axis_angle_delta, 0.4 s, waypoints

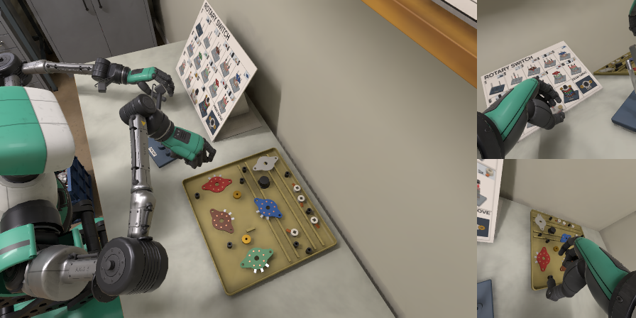R 547 -105 126, 0 1 -100, 83 -55 0, 37, tips 15 11 112, 15 82 113, 6 44 74, -10 40 66, -21 39 59. L 570 224 79, 50 -43 -75, -75 22 -63, 20, tips 15 -30 124, 21 -64 125, 4 -65 125, -12 -65 122, -27 -67 109. Base. Camera 432 -577 806, 27 51 -82, 89 -45 2

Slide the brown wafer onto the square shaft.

right position: 0.7 -5.5 -4.2; rotation: -0.01 0.01 -1.00 26.2; gripper: 3.7; thumb: 0.0 0.0 0.0; index: 0.1 0.0 0.1; middle: 0.0 0.0 0.0; ring: 0.0 0.0 0.0; little: 0.0 0.0 0.0
left position: -0.1 0.0 -0.1; gripper: 2.0; thumb: 0.0 0.0 0.0; index: 0.0 0.0 0.0; middle: 0.0 0.0 0.0; ring: 0.0 0.0 0.0
base: 0.0 0.0 0.0
